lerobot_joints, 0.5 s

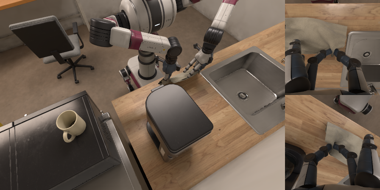R joints 129 24 59 110 -65 -67 -49, 468 -84 1018, 1 1 -100, -51 86 0, 0, tips 0 -11 145, 23 88 141, 0 7 147, -23 86 141. L joints 136 22 47 104 126 61 143, 508 114 1023, 1 -1 -100, 8 100 -1, 0, tips 0 10 145, 23 -87 141, 0 -7 147, -23 -87 141. Torso joints 211. Camera 886 -437 1723, -47 20 -86, 46 88 -5
{"right_j1.pos": 128.9, "right_j2.pos": 24.5, "right_j3.pos": 59.4, "right_j4.pos": 110.1, "right_j5.pos": -64.5, "right_j6.pos": -67.0, "right_j7.pos": -48.6, "right_grip.pos": 0, "right_thumb_x.pos": 0.0, "right_thumb_y.pos": -10.5, "right_thumb_z.pos": 144.7, "right_index_x.pos": 23.0, "right_index_y.pos": 87.6, "right_index_z.pos": 141.0, "right_middle_x.pos": 0.0, "right_middle_y.pos": 6.6, "right_middle_z.pos": 146.9, "right_ring_x.pos": -23.0, "right_ring_y.pos": 86.5, "right_ring_z.pos": 141.0, "left_j1.pos": 135.8, "left_j2.pos": 21.8, "left_j3.pos": 46.7, "left_j4.pos": 103.7, "left_j5.pos": 125.6, "left_j6.pos": 60.6, "left_j7.pos": 143.3, "left_grip.pos": 0, "left_thumb_x.pos": 0.0, "left_thumb_y.pos": 10.3, "left_thumb_z.pos": 144.9, "left_index_x.pos": 23.0, "left_index_y.pos": -86.9, "left_index_z.pos": 141.2, "left_middle_x.pos": 0.0, "left_middle_y.pos": -7.0, "left_middle_z.pos": 146.9, "left_ring_x.pos": -23.0, "left_ring_y.pos": -86.5, "left_ring_z.pos": 141.1, "t1.pos": 211.4}

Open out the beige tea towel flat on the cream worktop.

{"right_j1.pos": 135.8, "right_j2.pos": 26.5, "right_j3.pos": 64.4, "right_j4.pos": 111.1, "right_j5.pos": -56.8, "right_j6.pos": -74.2, "right_j7.pos": -49.2, "right_grip.pos": 0, "right_thumb_x.pos": 0.0, "right_thumb_y.pos": 6.0, "right_thumb_z.pos": 136.7, "right_index_x.pos": 23.0, "right_index_y.pos": 89.0, "right_index_z.pos": 140.4, "right_middle_x.pos": 0.0, "right_middle_y.pos": -18.3, "right_middle_z.pos": 133.1, "right_ring_x.pos": -23.0, "right_ring_y.pos": 78.3, "right_ring_z.pos": 144.6, "left_j1.pos": 143.7, "left_j2.pos": 24.3, "left_j3.pos": 50.5, "left_j4.pos": 104.8, "left_j5.pos": 131.8, "left_j6.pos": 69.0, "left_j7.pos": 142.2, "left_grip.pos": 0, "left_thumb_x.pos": 0.0, "left_thumb_y.pos": -6.4, "left_thumb_z.pos": 137.1, "left_index_x.pos": 23.0, "left_index_y.pos": -83.1, "left_index_z.pos": 143.1, "left_middle_x.pos": 0.0, "left_middle_y.pos": 18.4, "left_middle_z.pos": 133.1, "left_ring_x.pos": -23.0, "left_ring_y.pos": -78.1, "left_ring_z.pos": 144.6, "t1.pos": 211.7}
